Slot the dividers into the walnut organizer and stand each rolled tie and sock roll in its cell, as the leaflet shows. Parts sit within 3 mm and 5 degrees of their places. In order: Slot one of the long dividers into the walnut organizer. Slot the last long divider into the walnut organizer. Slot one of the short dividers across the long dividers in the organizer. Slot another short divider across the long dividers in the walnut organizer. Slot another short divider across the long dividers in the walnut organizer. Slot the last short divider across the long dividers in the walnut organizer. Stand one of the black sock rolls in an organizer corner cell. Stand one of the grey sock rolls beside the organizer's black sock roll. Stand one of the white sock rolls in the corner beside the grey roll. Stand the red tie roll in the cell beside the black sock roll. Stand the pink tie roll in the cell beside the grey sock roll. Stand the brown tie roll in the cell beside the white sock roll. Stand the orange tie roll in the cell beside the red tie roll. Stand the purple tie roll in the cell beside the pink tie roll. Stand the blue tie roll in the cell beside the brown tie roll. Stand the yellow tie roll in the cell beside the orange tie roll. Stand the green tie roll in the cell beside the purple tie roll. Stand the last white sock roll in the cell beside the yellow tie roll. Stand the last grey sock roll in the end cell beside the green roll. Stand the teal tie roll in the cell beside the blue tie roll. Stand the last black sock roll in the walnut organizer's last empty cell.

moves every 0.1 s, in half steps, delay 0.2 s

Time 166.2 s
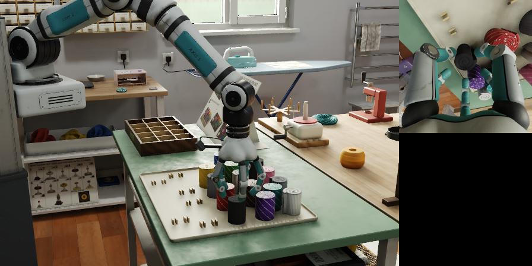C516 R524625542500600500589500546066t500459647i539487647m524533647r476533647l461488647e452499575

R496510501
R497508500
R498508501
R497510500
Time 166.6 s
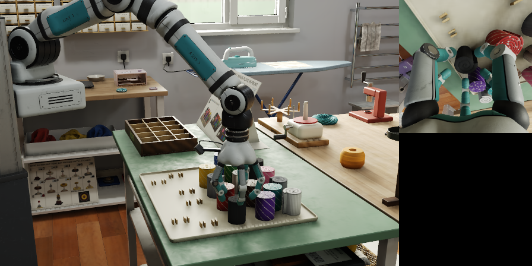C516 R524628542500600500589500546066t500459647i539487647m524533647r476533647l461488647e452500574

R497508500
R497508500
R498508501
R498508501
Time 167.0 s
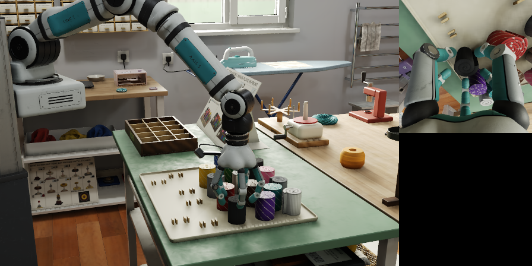C516 R524630541500600500589500546066t500459647i539487647m524533647r476533647l461488647e453502574

hold
hold
Rt500502500i499501500m499499500r501499500l501500500
Rt500505500i496502500m497496500r503496500l505501500
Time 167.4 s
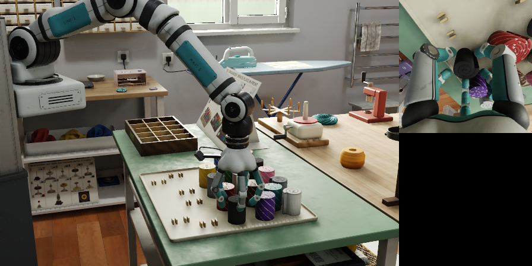C516 R524632541500600500589500546066t500459647i539487647m524533647r476533647l461488647e453503574

Rt500508500i493503500m495494500r504494500l508502500
Rt500510500i491503500m494492500r506492500l510503500
Rt500511500i489503500m493491500r506491500l511503500
Rt500506500i495502500m496495500r503495500l506502500
Rt500503498i498501498m498497498r502497498l503501498
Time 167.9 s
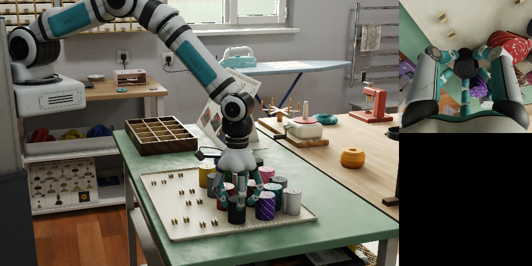C516 R524632541500600500589500546051t500467647i533490647m520527647r480527647l468490647e453503574

Rt500508496i492503496m495492495r506492495l509503495
Rt500512495i486504494m491487493r509487493l515505493
Rt500513494i484505493m490486492r510486492l517505492
Rr510486493l516505493
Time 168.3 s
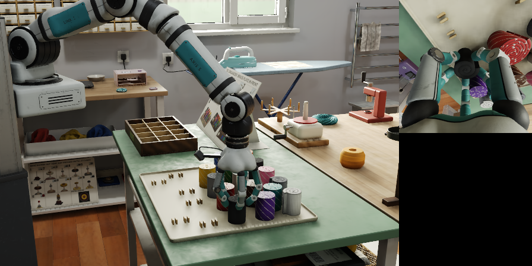C516 R524632541500600500589500546047t500469647i530491647m518525647r482526647l470490647e453503574

Rm490486493
hold
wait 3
R496472501
R497444502
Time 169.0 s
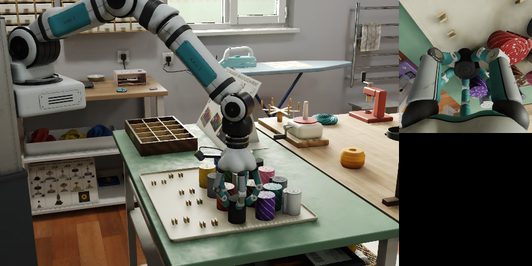C516 R524632541500600500589500546045t500470647i529491646m518525647r482525646l471491646e453503574

R496418508
R491408519
R485420551500494500500
R478446585501486502500
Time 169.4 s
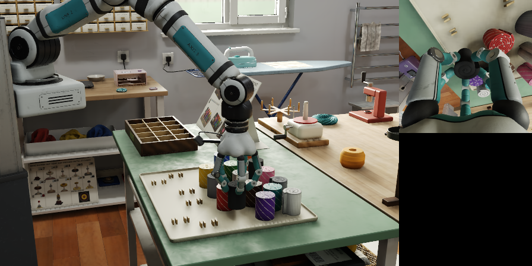C516 R524619543500600500589500546045t500470647i529491646m518525647r482525646l471491646e450496575

R474472605501482502500
R472488609500482500500
R471496610500480500500
R471496610501480502500
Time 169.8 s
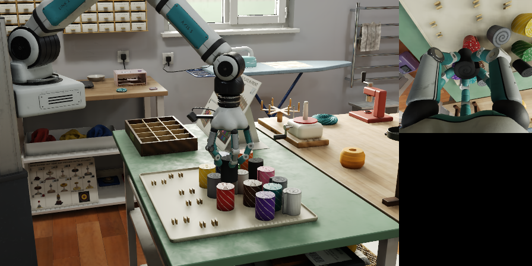C516 R519609561500600500584500555045t500470647i529491646m518525647r482525646l471491646e445483584

R468496609501480502500
R468496609502480499500i484503493
R469498611502480499500
R471496610501480502500
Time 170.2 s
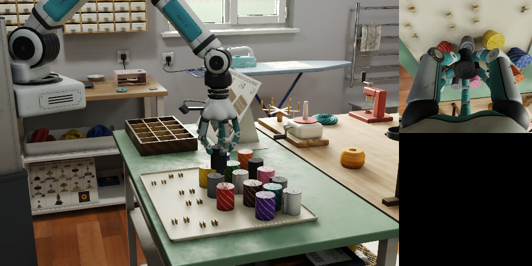C516 R513609585500600500575501567045t500470647i529491646m518525647r482525646l471491646e442476596

R472496609501480502500
R470496608502480499500
R470496608502480499500
R470496608501480502500
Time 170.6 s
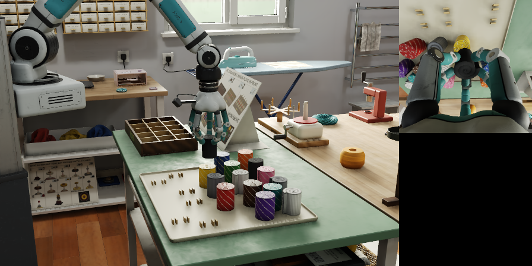C516 R507609609500600500564501577045t500470647i529491646m518525647r482525646l471491646e438471607

R471496610501480502500
R471498610503480500500
R472498609502480499500
R471498607500480500500
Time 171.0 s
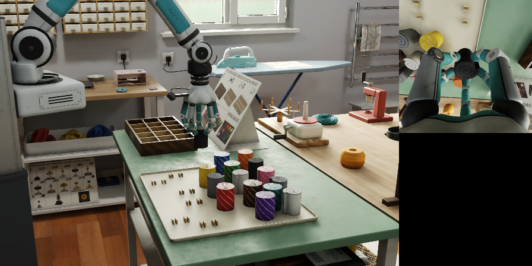C516 R500608633500600500551501586045t500470647i529491646m518525647r482525646l471491646e435469618

R471498607501480502500
R471498607503480500500
R470496608502480499500
R471496610502480499500
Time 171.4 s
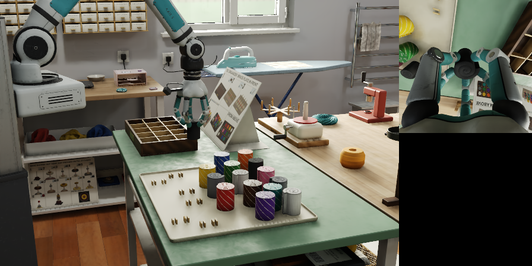C516 R494608656500600499538501593045t500470647i529491646m518525647r482525646l471491646e432469629

R472498609503480500500
R473500606501480502500
R473500606501480502500
R472498609503480500500
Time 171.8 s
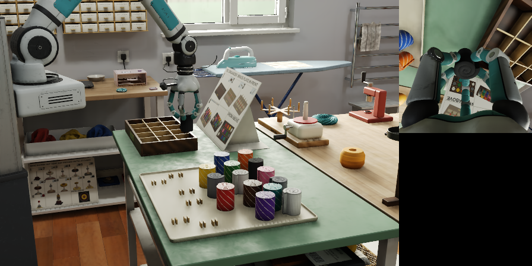C516 R487608680500600500523500597045t500470647i529491646m518525647r482525646l471491646e429471640

R471498607502480499500
R471498607500480500500
R471498607501480502500
R474498608503480500500i485505493m489487493r509486493
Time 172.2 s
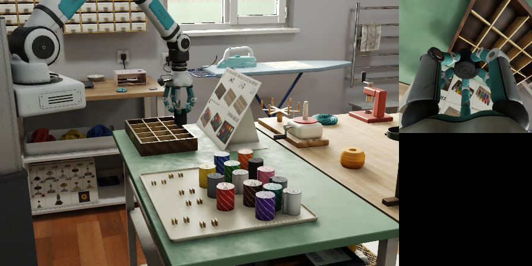C516 R481608704500600499508501600045t500470647i529491646m518525647r482525646l471491646e427476651

R473498606502480499500
R472498604502480499500
R472498604503482500500
R473500606503486500500
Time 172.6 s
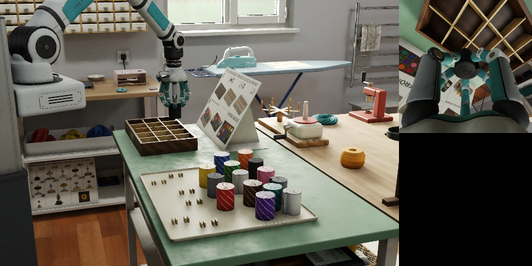C516 R475609728500600499493501600045t500470647i529491646m518525647r482525646l471491646e424484662

R473500606502492499500
R473502603
R477508591
R481518576501500502500
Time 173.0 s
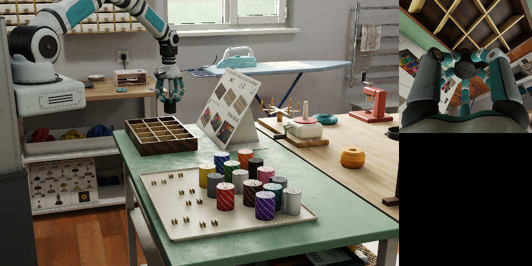C516 R469609752500600499485501599045t500470647i529491646m518525647r482525646l471490646e421496674

R486528552
R491534531
R497520512t500512495i485503494m490486493
hold
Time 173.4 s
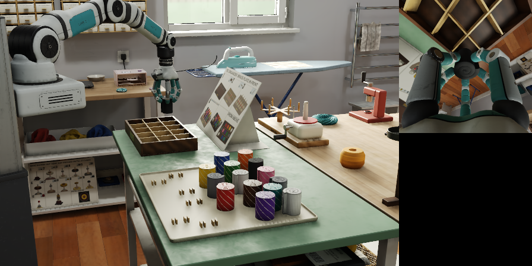C516 R465614767499600499484501599045t500470647i529491646m518525647r482525646l471490646e420513682

R500496497
R499498496502500499500
hold
hold
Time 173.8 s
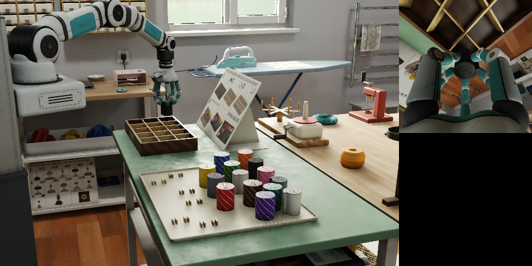C516 R464616768500600500484500599045t500470647i529491646m518525647r482525646l471490646e420517684

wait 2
R502496496
R501496494
hold
R499496496
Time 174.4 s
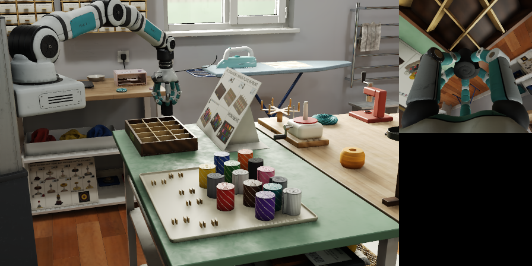C516 R465616768500600500484500599045t500470647i529491646m518525647r482525646l471490646e420516683

hold
hold
R498510497
R495524496
R495532496
